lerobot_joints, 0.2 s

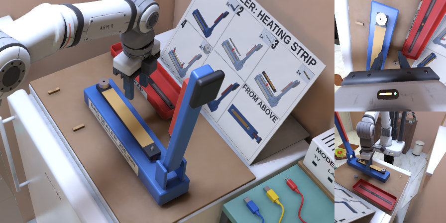R joints -10 32 82 0 66 89, 647 108 128, 0 0 -100, 98 20 0, 42. Torso joints 430. Base. Camera 73 -575 1077, 46 46 -76, 75 -66 6
{"j1.pos": -10.4, "j2.pos": 31.9, "j3.pos": 82.4, "j4.pos": 0.1, "j5.pos": 65.6, "j6.pos": 88.7, "grip.pos": 38, "t1.pos": 430.1, "forward.pos": 0.0, "left.pos": 0.0, "turn_left.pos": 0.0}

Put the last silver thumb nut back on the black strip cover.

{"j1.pos": -5.2, "j2.pos": 34.5, "j3.pos": 79.6, "j4.pos": 0.1, "j5.pos": 65.9, "j6.pos": 59.1, "grip.pos": 38, "t1.pos": 430.1, "forward.pos": 0.1, "left.pos": 0.0, "turn_left.pos": 0.0}
